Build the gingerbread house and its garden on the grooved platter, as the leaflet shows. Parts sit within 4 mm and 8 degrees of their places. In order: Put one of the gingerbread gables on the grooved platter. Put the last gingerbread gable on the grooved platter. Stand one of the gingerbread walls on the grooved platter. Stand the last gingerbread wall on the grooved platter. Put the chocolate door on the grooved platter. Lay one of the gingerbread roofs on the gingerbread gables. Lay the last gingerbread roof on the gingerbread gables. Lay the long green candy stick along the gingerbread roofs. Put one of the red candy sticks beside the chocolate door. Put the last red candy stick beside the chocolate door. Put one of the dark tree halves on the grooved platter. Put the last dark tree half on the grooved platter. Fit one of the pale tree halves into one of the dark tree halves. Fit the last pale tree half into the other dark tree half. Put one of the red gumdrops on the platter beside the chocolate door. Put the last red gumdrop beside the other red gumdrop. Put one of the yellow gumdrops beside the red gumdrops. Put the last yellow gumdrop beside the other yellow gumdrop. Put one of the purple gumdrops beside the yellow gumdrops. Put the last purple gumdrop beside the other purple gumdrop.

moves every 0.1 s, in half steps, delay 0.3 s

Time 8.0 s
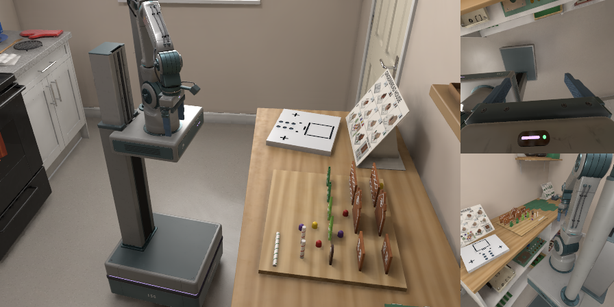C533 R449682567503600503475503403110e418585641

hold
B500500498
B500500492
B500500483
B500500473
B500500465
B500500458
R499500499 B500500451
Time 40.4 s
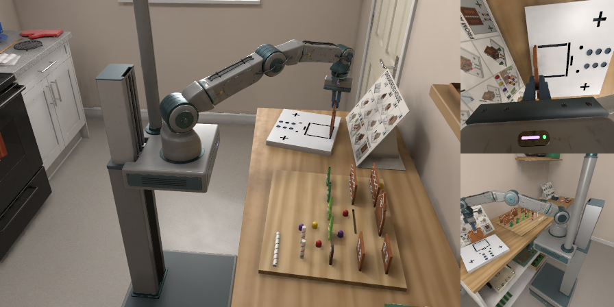C533 R608710658502600496405503532006e532639616

R500502500500502500500
R500504503499502499500
R500504503
R499504501
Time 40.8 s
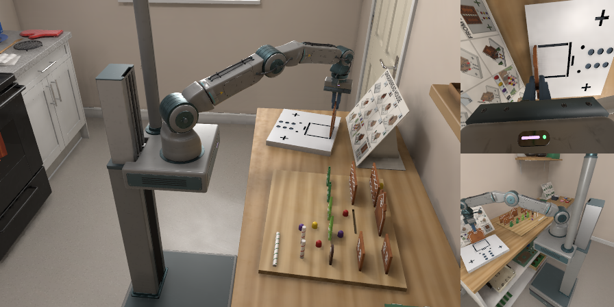C533 R609710659502600497405503532006e533639616

R499504499
hold
R500500500
R501502501
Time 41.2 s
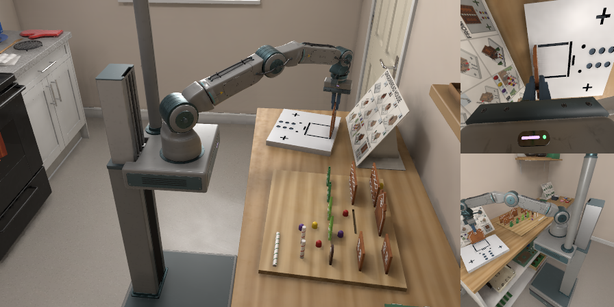C533 R608712659503600496406504533006e533640617

R500506500
R500506500
R500504500
R500504500
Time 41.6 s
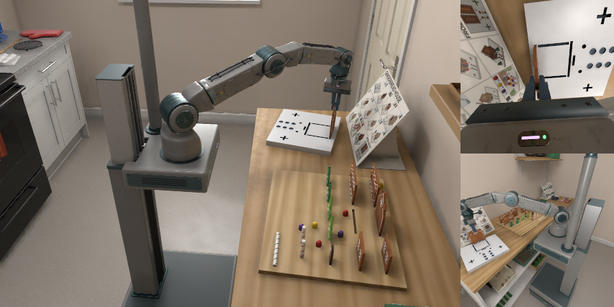C533 R609712659503600496406504533006e533640617

hold
R499502499
R500502500
R500504500
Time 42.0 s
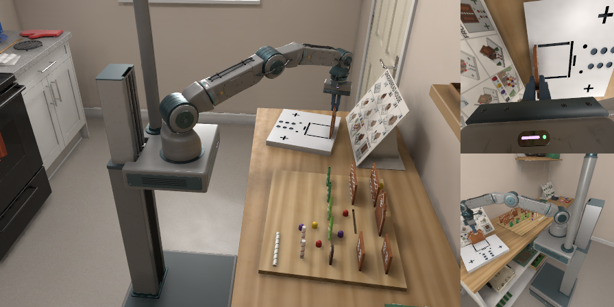C533 R609714659503600496406504533006e533641617

R501504499
R501504499
R501502499
R500504500
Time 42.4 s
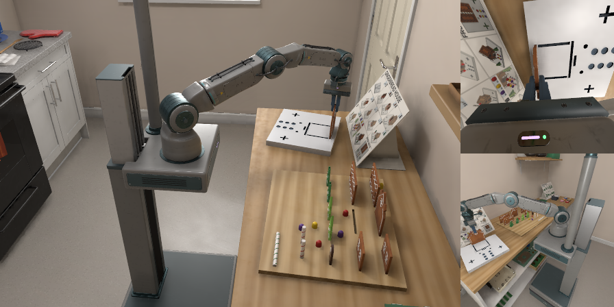C533 R609714659503600496406504533006e533641617

hold
R500504500
hold
R500504500
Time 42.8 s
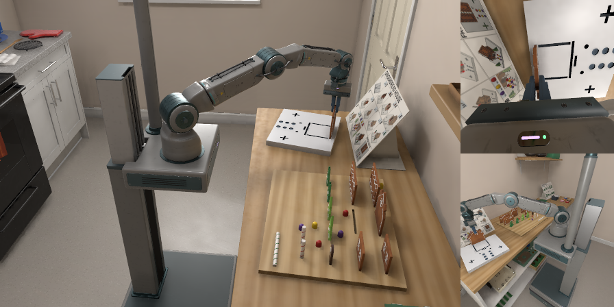C533 R609715659503600496406504533006e533642617

R501504499
R501506499
R501504499
R500504497
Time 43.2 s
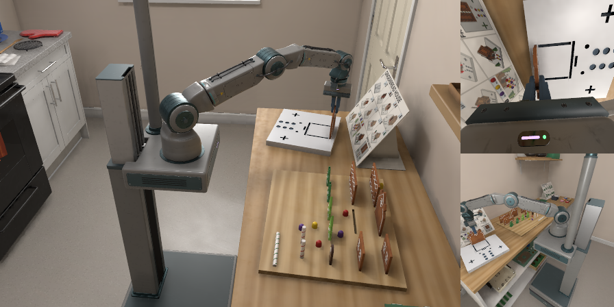C533 R609716659503600496406504533006e533642617

R500504497
R500504500
R500504500
hold
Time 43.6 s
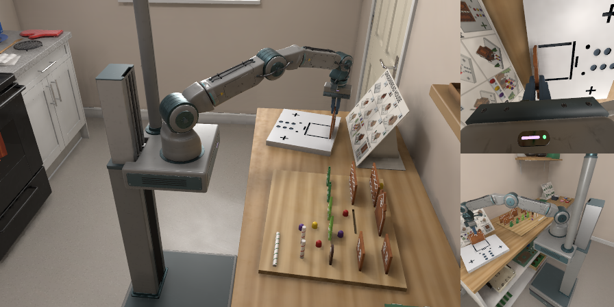C533 R609717659503600496406504533006e533643617

R500500500
hold
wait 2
R500502500
hold
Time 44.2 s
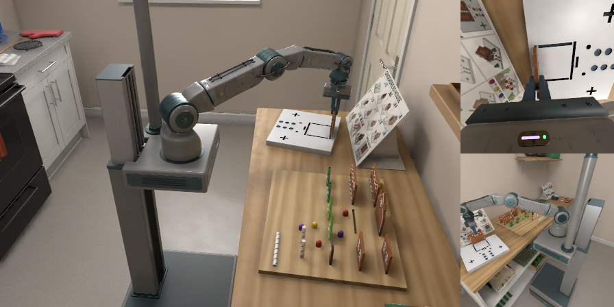C533 R609718659503600496406504533006e533643617

R497504500
hold
hold
R500500500
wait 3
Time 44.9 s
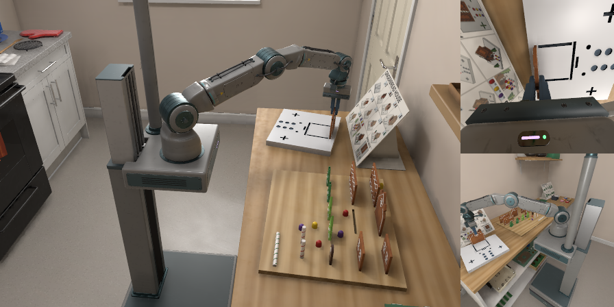C533 R609718659503600496406504533006e533642617

hold
hold
R499500499500500500520
hold
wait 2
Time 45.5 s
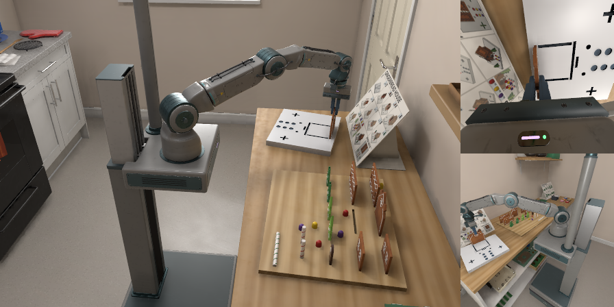C533 R609718659503600496406504533009e533642617

hold
hold
hold
hold
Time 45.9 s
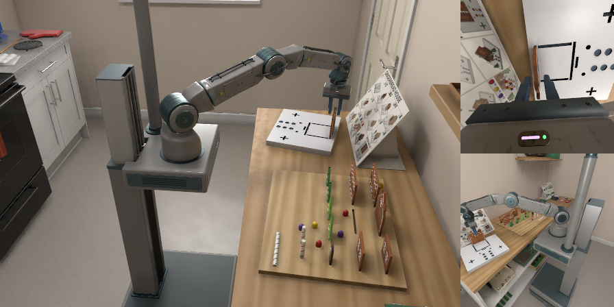C533 R609718659503600496406504533026e533642617

R501492499
R501480499
R501466499
R500456500
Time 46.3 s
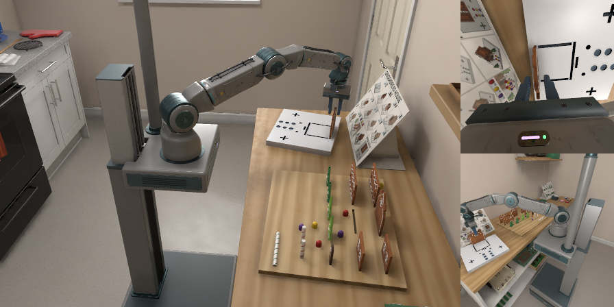C533 R609718659503600496406504533026e533642617

R501448496
R502446484
R502458451500498500500
R501472418501496501500
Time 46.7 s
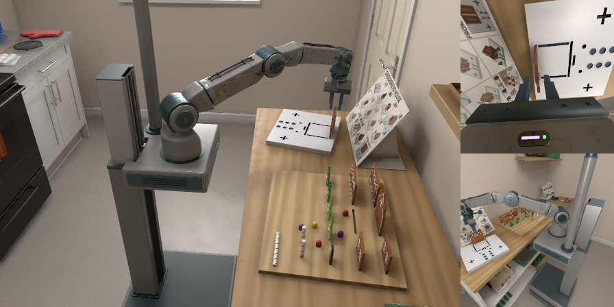C533 R609710659503600496406504533026e533640617

R495484395501496501500
R493490392500496500500
R491492394500496500500
R494494397500496500500
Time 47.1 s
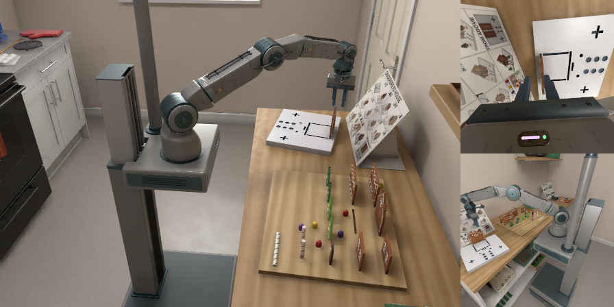C533 R609703647503600496405504531026e531631611

R497496394501496501500
R500498394501496501500
R504498393500496500500
R505498391499496501500e499486442
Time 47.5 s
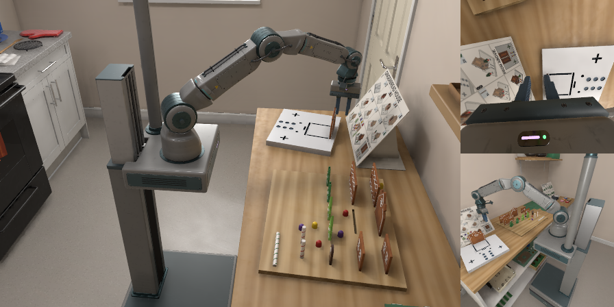C533 R608701625503600497404504528026e528618598

R505500391499496501500
R507502390500496500500
R511506391500496500500
R514508394
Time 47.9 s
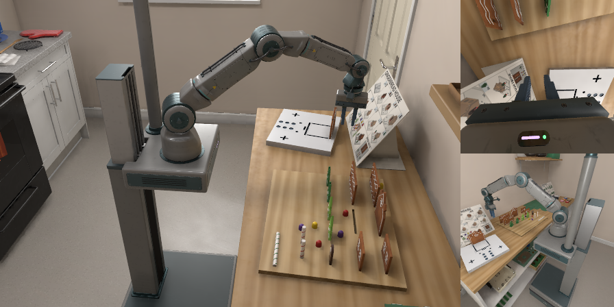C533 R609701603503600497403503525026e528613587

R514512394500498500500
R512512393500496500500
R510510393
R512508393500496500500
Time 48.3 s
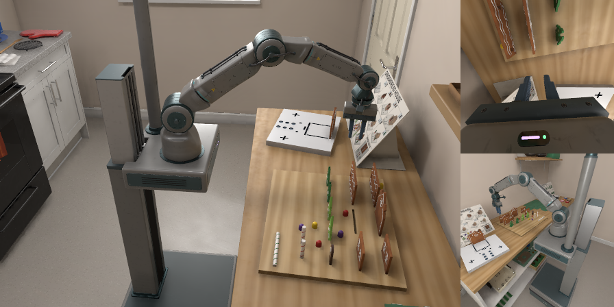C533 R612702580503600497403503523026e529613576

R512506393
R511506394499496499500
R510508395e509534444
R511508397500498500500
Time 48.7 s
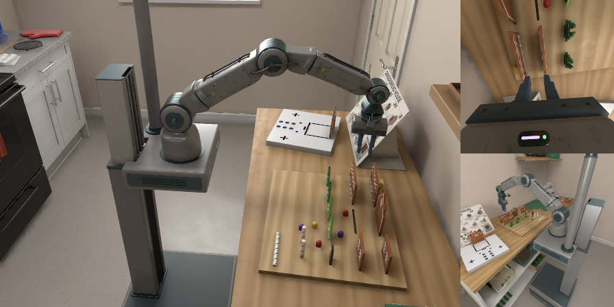C533 R615704558503600498402503520026e531617566

R510506395500498500500
R510504401500496500500
R508504414
R511508428500498500500
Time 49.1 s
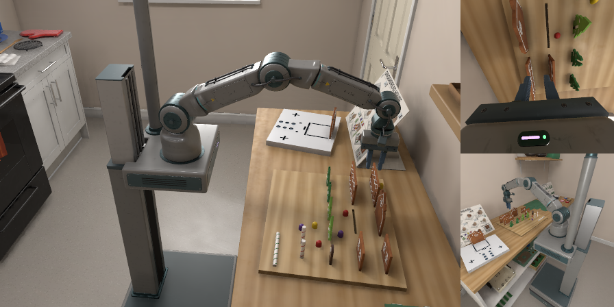C533 R617706536503600498402503519026e533624554

R509506444
R506504455499498499500
R505502470
R502502482
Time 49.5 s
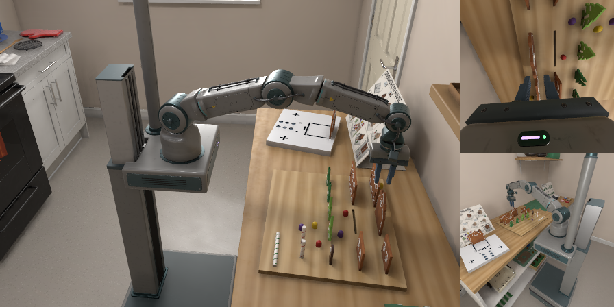C533 R619707519503600498401503517026e536635546

R502502490
hold
hold
hold
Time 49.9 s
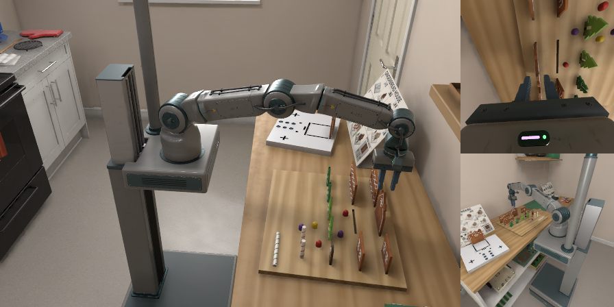C533 R620708514503600497401504516026e537642542

hold
hold
R500500503
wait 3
R500502497
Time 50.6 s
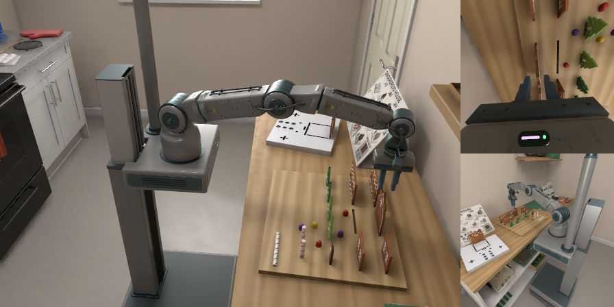C533 R620707514503600497401504516026e537642542

R499508496
R499516496
R499524496
R500530497499498501500
R499536499
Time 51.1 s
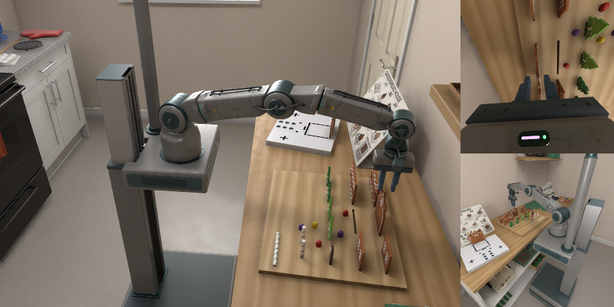C533 R620709513503600497401504516026e537642542

R500532500
R499524499
R499516499
R500510500
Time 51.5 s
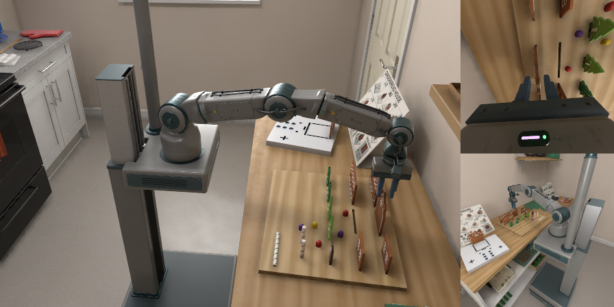C533 R620715513503600497401503515026e538645542

hold
R499502501
hold
R500500500
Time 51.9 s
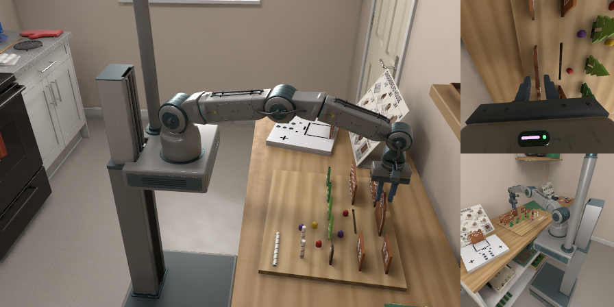C533 R620718512503600497401503515026e538646542

hold
hold
R500500500500500500495
hold
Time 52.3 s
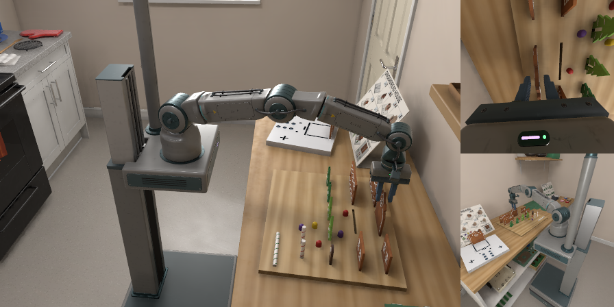C533 R620718513503600497401503515026e538645542

R497500500500500500495
hold
R499500499500500500495
hold
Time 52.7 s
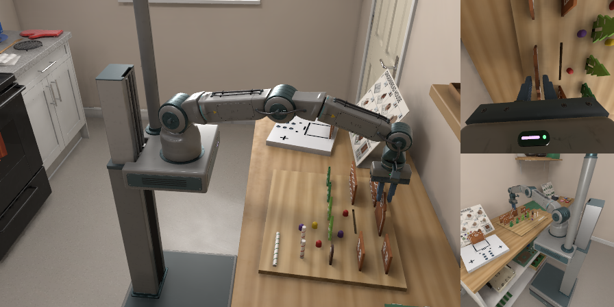C533 R620718513503600497401503515016e538646542

R500500500500500500497
hold
R500500500500500500497
R500500500
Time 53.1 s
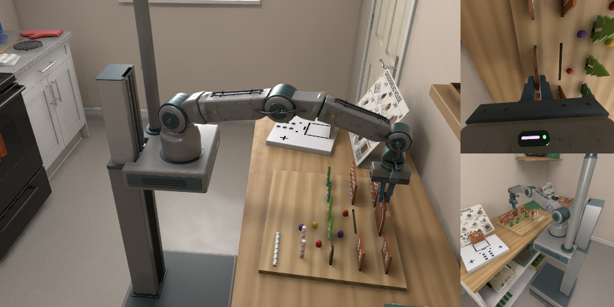C533 R619718512503600497401503515007e538645542

hold
hold
hold
hold
hold
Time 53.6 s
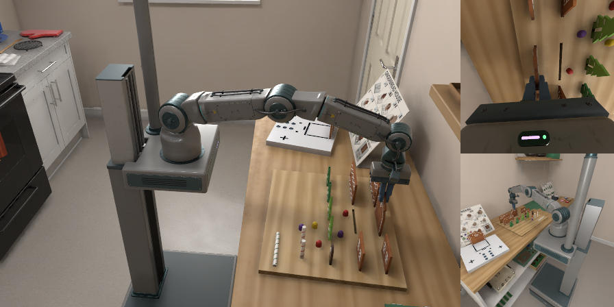C533 R619718512503600497401503515006e538645542

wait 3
R500492500
R500486500
R500476500
R497470500
R494460500
R489452503
R479446507
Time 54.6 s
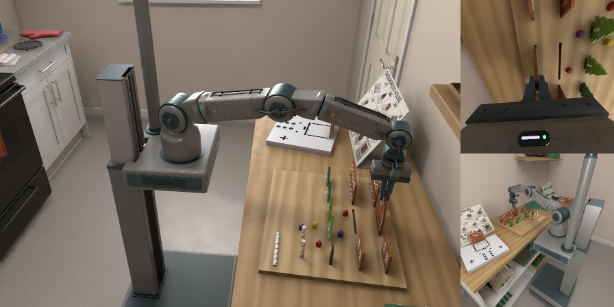C533 R619716513503600497401503515006e538644542

R467442510
R456436512
R452432514
R452430516
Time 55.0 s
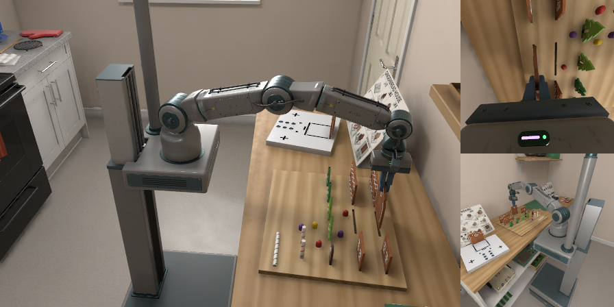C533 R617707513503600497401503515006e535636542

R453432521
R459448538501502501500
R467466560e463442525
R475484583501502501500
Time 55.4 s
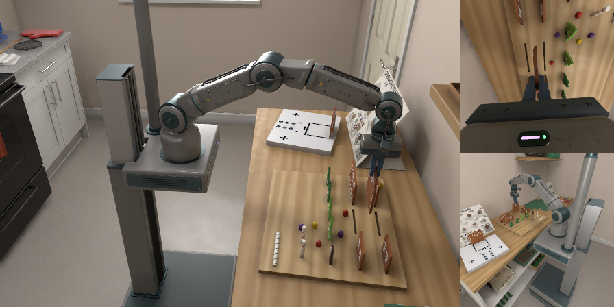C533 R608693516503600497401504515006e526619545

R479494593500504500500
R482500596500504500500
R485500596500504500500
R483500595
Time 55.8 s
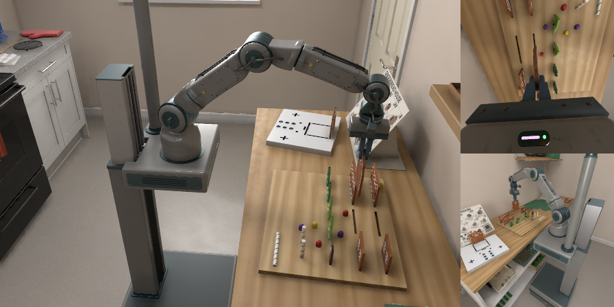C533 R600686527503600497401503516006e518606550

R483500595500504500500
R481500595
R481502595501504501500
R483502595
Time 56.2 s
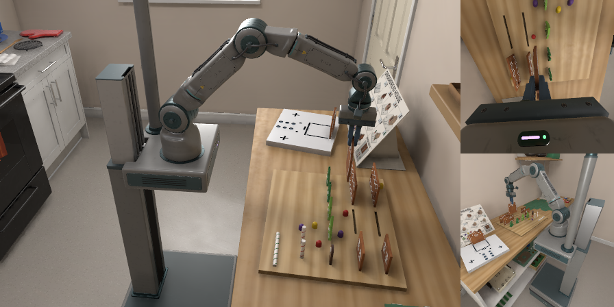C533 R597686547503600497402504519006e514599560

R485502596500502500500
R488502596500504500500
R485500596e491494531
R485500596501504499500
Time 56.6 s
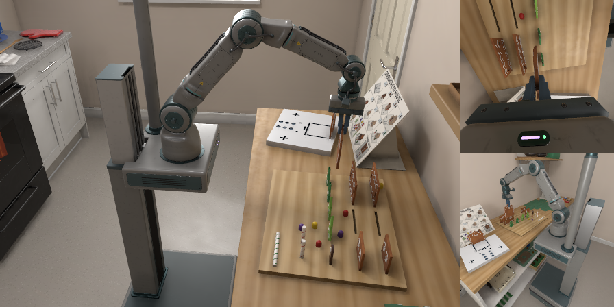C533 R593686566502600497402503521006e511595568

R483502597
R483500597500502500500
R486502595501504501500
R491506590
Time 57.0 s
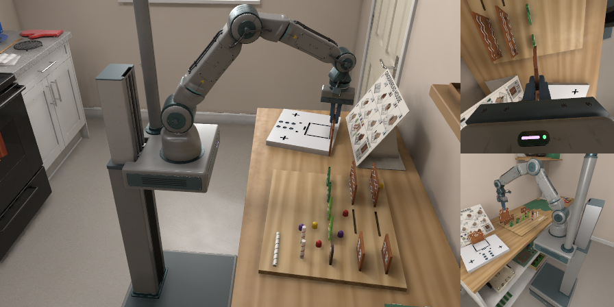C533 R589687586503600497403503524006e509594575

R492512589500504500500
R495516592
R498520595500502500500
R499520593501502499500
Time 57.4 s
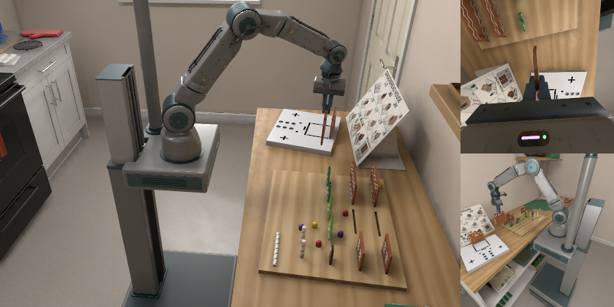C533 R586687606502600497403503526006e509594583

R496522593501504499500
R495522592500504500500e518526541
R495526592500504500500
R496526588
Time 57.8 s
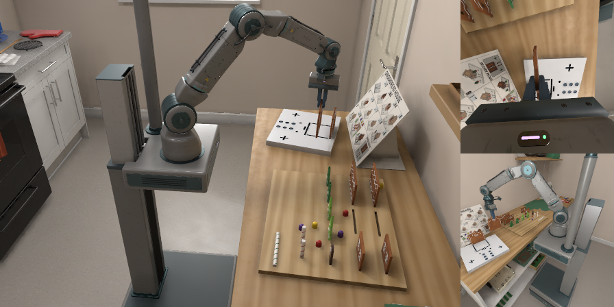C533 R585691626503600497404503528006e511598593

R495524586501502499500
R493522585500504500500
R492522583
R495522572500502500500
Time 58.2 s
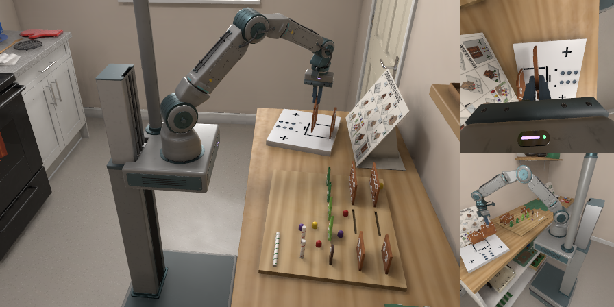C533 R584696644502600497405503530006e515603602

R499522559
R501530538501502499500
R500536523
R498536510
